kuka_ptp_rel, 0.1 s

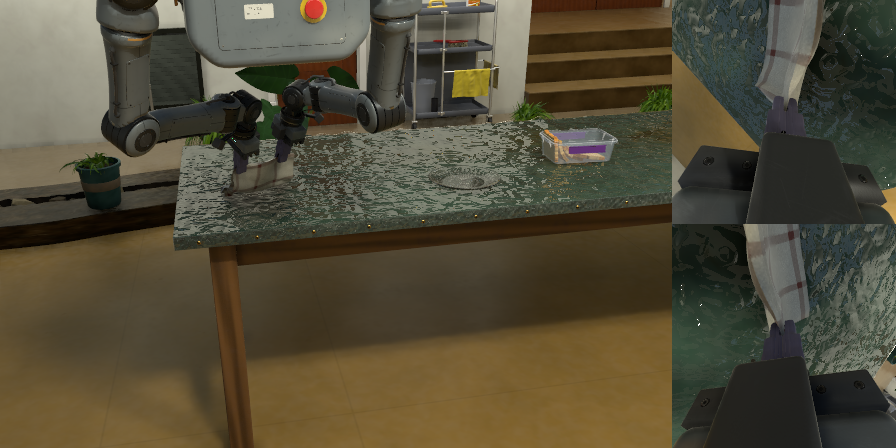R joints 18 4 -17 76 -36 -64 -66, 568 -80 95, 34 22 -91, 81 43 41, 4. L joints 19 12 -53 87 1 -78 -12, 501 45 96, 43 9 -90, -80 -43 -42, 3. Torso joints 540. Base. Camera -1303 193 679, 90 -21 -39, -23 -97 -3

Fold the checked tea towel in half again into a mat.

R: PTP_REL {A1 -3.39, A2 2.52, A3 -1.52, A4 2.58, A5 3.51, A6 5.31, A7 -1.21}
R: GRIP(5.9)
L: PTP_REL {A1 3.46, A2 0.81, A3 -9.87, A4 -1.04, A5 7.28, A6 0.22, A7 1.97}
L: GRIP(0.0)
